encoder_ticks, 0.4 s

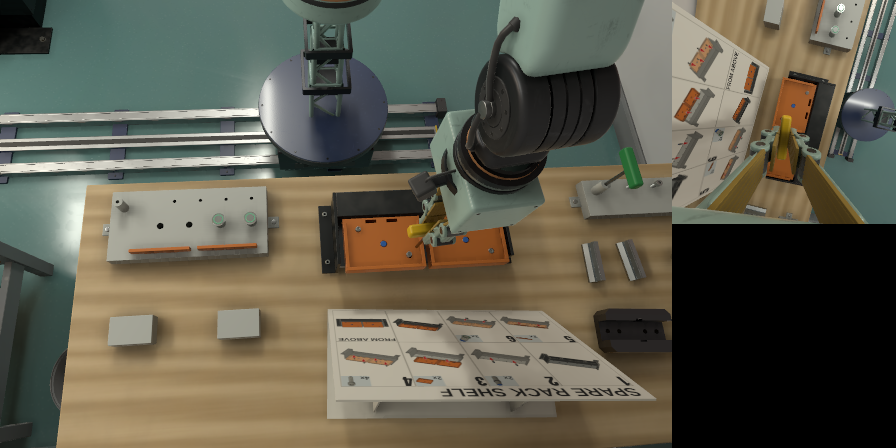R joints -8 41 107 0 32 -87, 769 99 218, 0 0 -100, -100 -8 0, 17. Torso joints 310. Base. Camera 977 -108 871, -32 8 -94, 7 100 6
1962,2520,3268,2049,2407,1054,17,310,0,0,2048

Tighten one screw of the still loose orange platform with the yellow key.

1969,2524,3262,2048,2407,632,0,310,0,0,2048
